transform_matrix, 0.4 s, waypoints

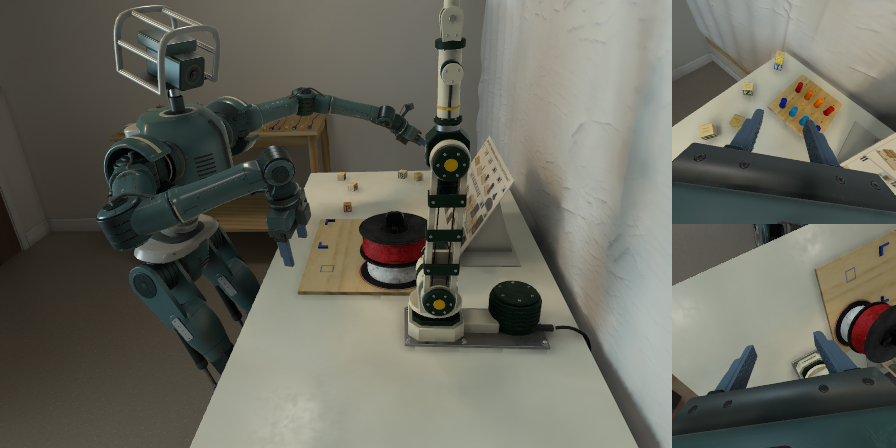R 479 -282 267, -2 25 -97, -5 97 25, 80. L 564 717 188, 56 53 -64, 69 -72 1, 56. Base. Camera 920 -1158 786, -33 84 -44, 94 34 -6
right matrix: -0.999 -0.051 -0.020 0.479 -0.054 0.967 0.248 -0.282 0.007 0.249 -0.969 0.267; gripper: 0.080
left matrix: 0.457 0.693 0.558 0.564 0.448 -0.721 0.529 0.717 0.769 0.008 -0.639 0.188; gripper: 0.056
base: 0.000 0.000 0.000

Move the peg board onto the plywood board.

right matrix: -0.999 -0.051 -0.020 0.479 -0.054 0.968 0.247 -0.281 0.006 0.247 -0.969 0.267
left matrix: 0.458 0.690 0.561 0.564 0.447 -0.724 0.526 0.716 0.769 0.010 -0.639 0.188
base: -0.036 0.039 -0.060
